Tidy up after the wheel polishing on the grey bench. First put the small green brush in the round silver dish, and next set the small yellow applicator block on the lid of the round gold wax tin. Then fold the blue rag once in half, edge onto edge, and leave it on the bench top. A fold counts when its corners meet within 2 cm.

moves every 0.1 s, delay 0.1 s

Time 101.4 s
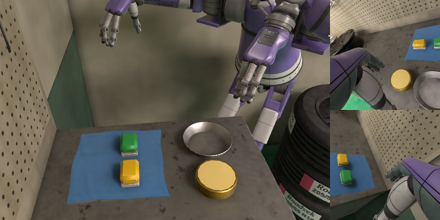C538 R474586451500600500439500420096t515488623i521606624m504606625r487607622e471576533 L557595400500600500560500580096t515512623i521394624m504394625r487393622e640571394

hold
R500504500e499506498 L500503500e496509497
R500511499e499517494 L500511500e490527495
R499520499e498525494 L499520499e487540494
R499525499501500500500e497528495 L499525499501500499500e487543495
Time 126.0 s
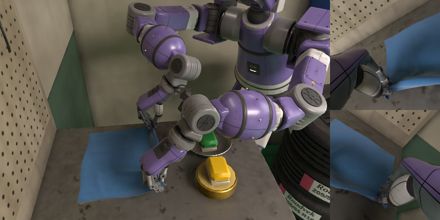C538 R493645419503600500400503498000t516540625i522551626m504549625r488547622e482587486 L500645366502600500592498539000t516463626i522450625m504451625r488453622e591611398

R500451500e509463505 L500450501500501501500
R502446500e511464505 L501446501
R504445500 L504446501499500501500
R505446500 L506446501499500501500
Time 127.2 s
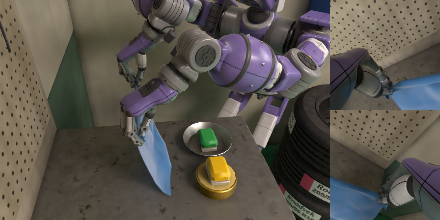C538 R481608418504600501400504498000t516540625i522551626m504549625r488547622e487565491 L488608365486598489591517537000t516463626i522450625m504451625r488453622e582589403

R464536497 L467538499491500517500
R464537496 L466540498490500517500
R466536496 L467539498490500516500
R476533498e495514500 L477535499492501513500
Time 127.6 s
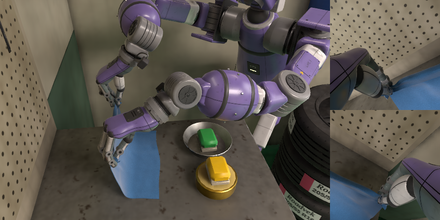C538 R468621416503600501400503498000t516540625i522551626m504549625r488547622e482574492 L475621363467592477585539534000t516463626i522450625m504451625r488453622e581604403

R488528499 L489531500495501509500
R503520500499500501500 L502522500501500499500
R514514502 L512515500507500490500
R523511503 L520510502509500485500e504487495
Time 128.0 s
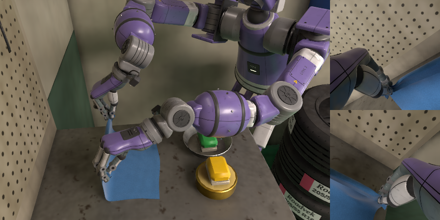C538 R463634415503600500400503498000t516540625i522551626m504549625r488547622e481579492 L470634363460587473582548531000t516462626i522450625m504451625r488453622e580613405

R528509503 L526509502510500484500
R529509502 L527509501510500484500
R529508502 L526509501510500484500
R527508503 L524509502509500485500
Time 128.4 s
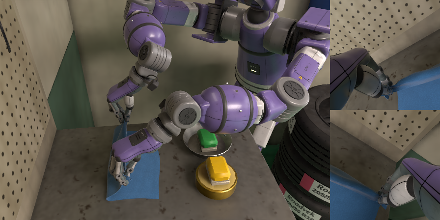C538 R474638417502600500400502498000t516540625i522551626m504549625r488547622e481579491 L481639364481597487590523537000t516463626i522450625m504451625r488453622e582609403

R523507503 L521506501508500487500
R516505502 L515504501506500491500
R509503501 L508503501503500495500
L504502500501500497500
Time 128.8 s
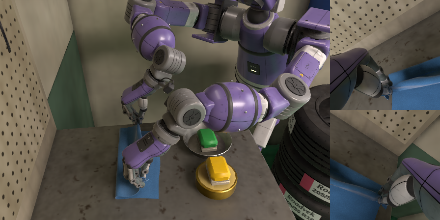C538 R482640418502600500400502498000t516540625i522551626m504549625r488547622e482580489 L489641365496600497592505538000t516463626i522450625m504451625r488453622e582606403

hold
hold
hold
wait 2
R509504500500502500500 L504504499501501499500
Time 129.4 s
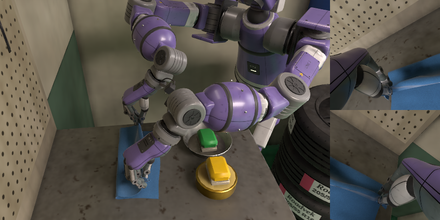C538 R483641418503600500400503498000t516540625i522551626m504549625r488547622e482580489 L490642365498600498592502538000t516463626i522450625m504451625r488453622e581606403

R518510500500503500500 L509509498502503498500
R524516500501504500500 L512515497502504497500
R524519501501504500500 L512519497502504497500
R516520501500503500500 L507519498502503498500
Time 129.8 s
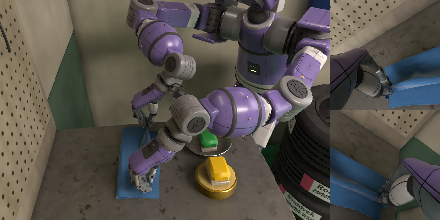C538 R491646418503600500400503503000t516540625i522551626m504549625r488547622e483582486 L494646365501600500594499534000t516463626i522450625m504451625r488453622e583607402

R505516500 L502516499
R499510500 L499510500
L499503500
R500500500
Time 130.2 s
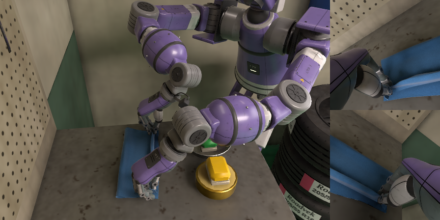C538 R493651419503600500400503505000t516540625i522551626m504549625r488547622e484585483 L495652364503600501595497532000t516463626i522450625m504451625r488453622e584611402

hold
Rt501521492i498488495r500501500 Lt501477492i498510496m500504498
Rt500508497i499499500m500507501r499510502 Lt500489496i499498500m499493501r498490502
R500499500t499483500i500520502m500524502r498528503 Lt499514500i500477503m499476503r499476502
Rt499468500i500531500m500535501r498537500 Lt500532499i500467501m500464501r498461500
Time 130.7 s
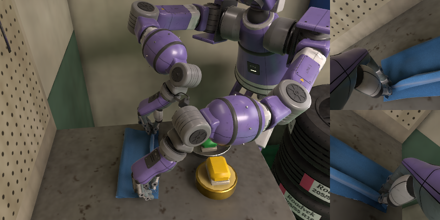C538 R494651419503600500400503505000t516540625i521554627m504553625r487553623e484585483 L495652364502600501595497532000t515462625i521449626m504447625r487448623e583611402

Rt500464500i499531499m500527500r500527499 Lt500536499i499466499m501473500r501471499
Ri499520498m500516499r502512498 Lt500523498i499479497m501484498r502485498
Rt500490499i500511498m500508499r502508498 Lt500508499i500489498m500492499r502493498
hold
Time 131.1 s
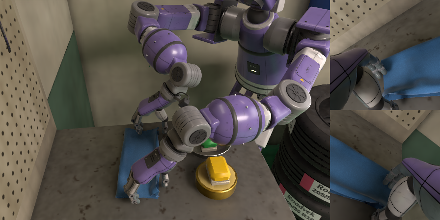C538 R494651419503600500400503505066t515505625i521586627m504585626r487584623e484585483 L495652364502600501595497532066t515495624i521413626m504415626r487415622e583611402

hold
Rm500501500
hold
L500499500
hold
R500499500 L500499500
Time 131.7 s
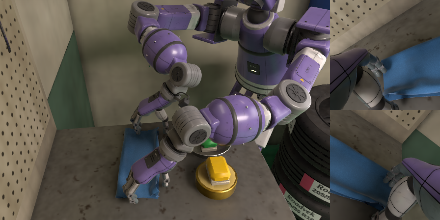C538 R494651419503600500400503505071t515504625i521590626m504589625r488590621e484585483 L495652364502600501595497532070t515496624i521411626m504411625r488411621e583611402

R500498500 L500498500
R500490500 L500490500
R500481501 L501480500
R502468504 L504468503
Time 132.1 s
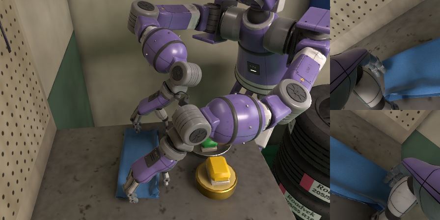C538 R493649419503600500400503505071t515504625i521590626m504589625r488590621e484584483 L495650364503600501595497532070t515496625i521411626m504411625r488411621e583610402

R505459508500499500500 L508459506500499500500e510481492
R509457516500498500500e502468516 L515457511500498500500e519482488
R513458524500497500500e502463522 L521458516500497500500e526487486
R514463528501496500500e501470523 L525463519500497500500e526489486
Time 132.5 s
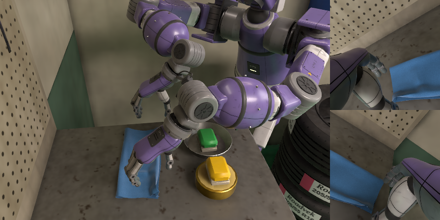C538 R495634422502600499400502503071t515504625i521590626m504589625r488590621e485575488 L498634367502600501594498534070t515496625i521411626m504411625r488411621e588603399

R513468526501497500500 L523468518500497500500
R510478518501498499500 L517479513500497499500
R506486512 L511486508
R503494505 L504494503
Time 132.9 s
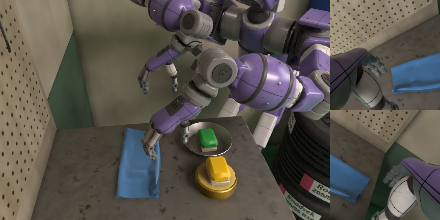C538 R501620433502600500400502499071t515504625i521590626m504589625r488590621e484565496 L508621374502600500592498538070t515496625i521411626m504411625r488411621e598599394

L501497501
R500500500
R500500500500499500500 L500500500
hold
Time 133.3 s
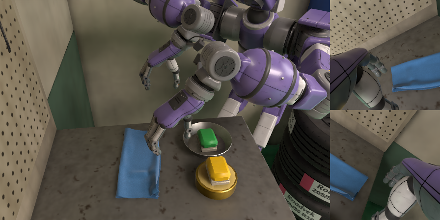C538 R501618434503600500400503498071t515504625i521590626m504589625r488590621e484564497 L509619375502600501592498539070t515496625i521411626m504411625r488411621e598598394

R500500500500500500500
hold
hold
hold
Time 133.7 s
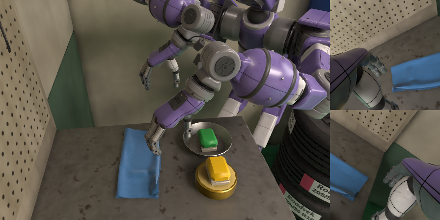C538 R501618434503600500400503498071t515504625i521590626m504589625r488590621e484564497 L509619375503600501592497539070t515496625i521411626m504411625r488411621e598598394

hold
hold
hold
hold
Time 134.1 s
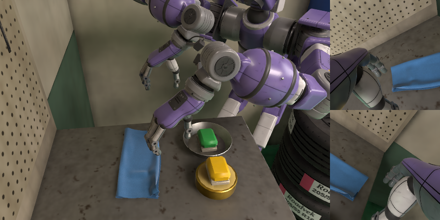C538 R501618434503600500400503498071t515504625i521590626m504589625r488590621e484564497 L509619375503600501592497539070t515496625i521411626m504411625r488411621e598598394

done
